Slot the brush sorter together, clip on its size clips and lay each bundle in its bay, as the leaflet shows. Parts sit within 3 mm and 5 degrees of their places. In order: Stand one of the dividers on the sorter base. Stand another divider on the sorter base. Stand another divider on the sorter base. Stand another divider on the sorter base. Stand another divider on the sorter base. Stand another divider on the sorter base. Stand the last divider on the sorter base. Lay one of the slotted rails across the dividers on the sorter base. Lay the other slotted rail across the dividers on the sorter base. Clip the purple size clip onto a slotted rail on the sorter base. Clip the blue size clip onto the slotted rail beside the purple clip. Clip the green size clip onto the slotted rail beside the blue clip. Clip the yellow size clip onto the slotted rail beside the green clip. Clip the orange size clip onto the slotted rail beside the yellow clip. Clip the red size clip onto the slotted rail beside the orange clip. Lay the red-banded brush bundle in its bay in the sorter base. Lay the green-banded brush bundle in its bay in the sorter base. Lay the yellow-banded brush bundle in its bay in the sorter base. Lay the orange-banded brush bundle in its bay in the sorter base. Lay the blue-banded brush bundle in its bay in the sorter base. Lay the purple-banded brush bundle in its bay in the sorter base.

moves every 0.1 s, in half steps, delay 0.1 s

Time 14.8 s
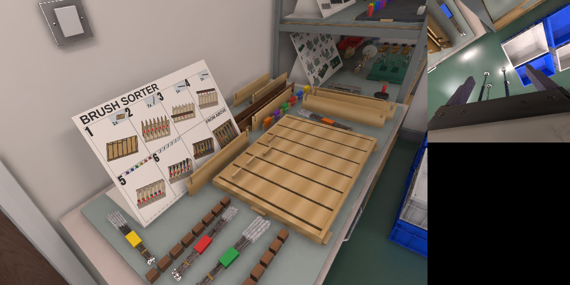C535 R698567449500600500584500555110e775524404

hold
B503502503
B510509510
B519518520
B527526530
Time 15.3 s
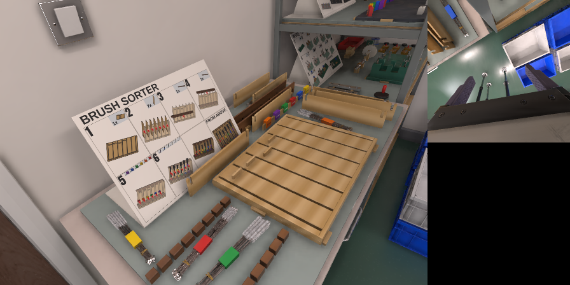C535 R692567449500600500583500556110e772524405

B534533538
B538537542
B540539544
B540539544
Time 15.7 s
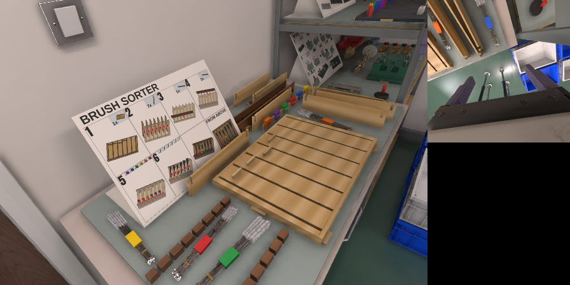C535 R655567446500600500576500565110e742524411

B537536541
B532531536
B525524528
B516516518
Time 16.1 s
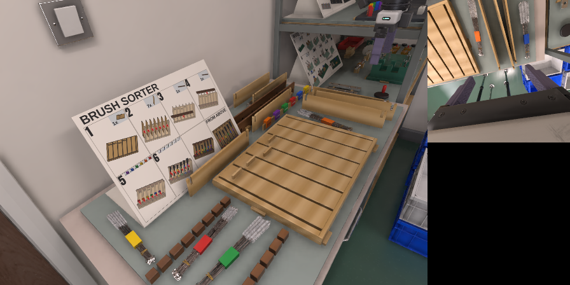C535 R617567438500600500568500574110e706524414

B507507508
hold
hold
hold
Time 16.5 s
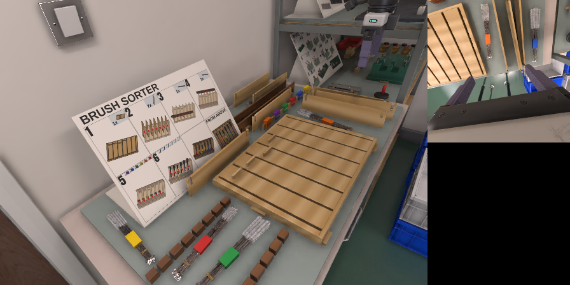C535 R610567436500600500566500575110e696524414

hold
hold
hold
hold
B507500500
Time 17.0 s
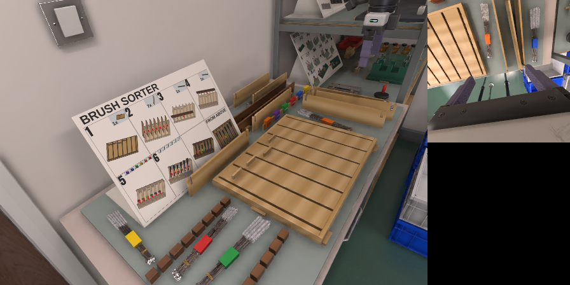C535 R610567436500600500566500575110e697524414

B521499500
B537499500
B550499500
B556499500
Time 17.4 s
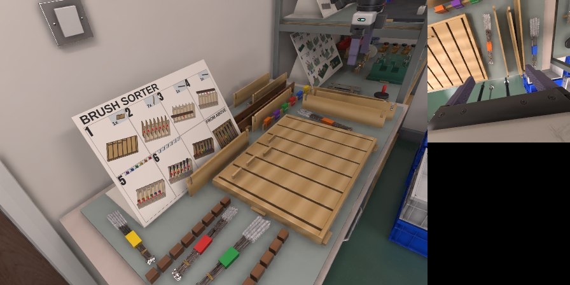C535 R603567443500600500566500575110e691524419

B556499500
B550499500
B539500500
B524500500
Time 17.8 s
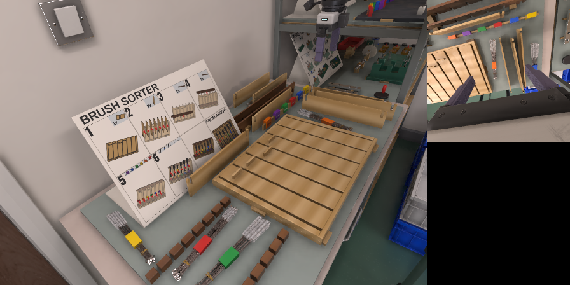C535 R585567459500600500566500575110e674524435

hold
hold
hold
hold
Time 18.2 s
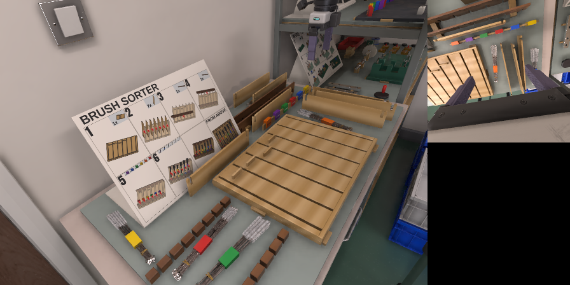C535 R583567461500600500566500575110e669524439

hold
hold
hold
E496501
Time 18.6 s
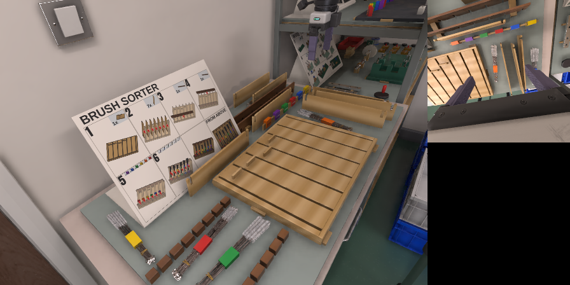C535 R583567461500600500566500575110e669524439

E476508
E446519
E416530
E401535
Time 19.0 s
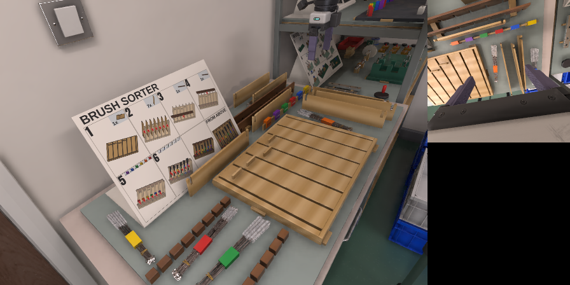C535 R583567461500600500566500575110e669524439

E407533
E434524
hold
hold
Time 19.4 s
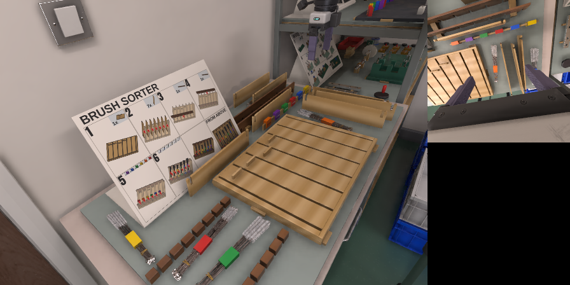C535 R583567461500600500566500575110e669524439

hold
hold
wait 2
R512512492500500500487
R527526485500500500465
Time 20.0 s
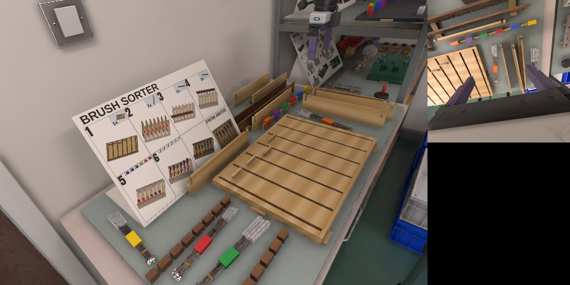C535 R583567461500600500566500575110e669524439

R538538477
R544544472500500500460
R552552468500500500460
R558558466500498500460
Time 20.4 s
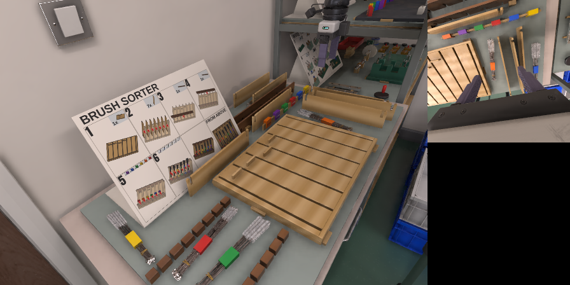C535 R590574457500600500566500575073e677528435

R553564467500498500471
R544566472
R533562479e533528474
R522556489
